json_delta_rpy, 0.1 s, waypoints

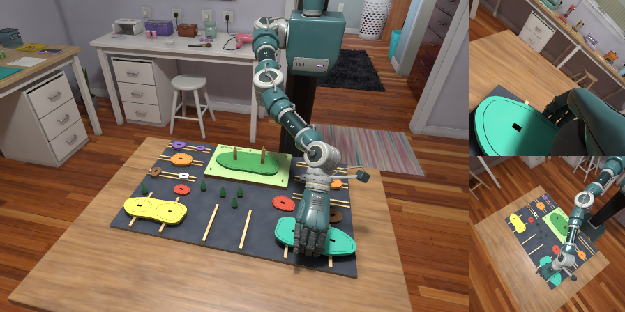R 785 69 39, 12 -1 -99, 99 -5 12, 81, tips 17 -23 117, 22 73 127, 3 71 127, -14 72 123, -29 111 97. Camera 1282 -30 667, -78 -17 -60, -21 98 0

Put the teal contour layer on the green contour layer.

{"arm": {"position": {"x": -0.2, "y": -0.3, "z": 21.1}, "rotation": {"roll": 0.1, "pitch": 0.1, "yaw": 0.0}, "grip": 0.69, "thumb": {"thumb_x": -2.6, "thumb_y": 4.7, "thumb_z": 1.7}, "index": {"index_x": -0.2, "index_y": -3.7, "index_z": -0.6}, "middle": {"middle_x": 0.4, "middle_y": -7.8, "middle_z": -2.0}, "ring": {"ring_x": 0.4, "ring_y": -3.2, "ring_z": -0.7}, "little": {"little_x": 0.1, "little_y": 0.0, "little_z": 0.0}}}
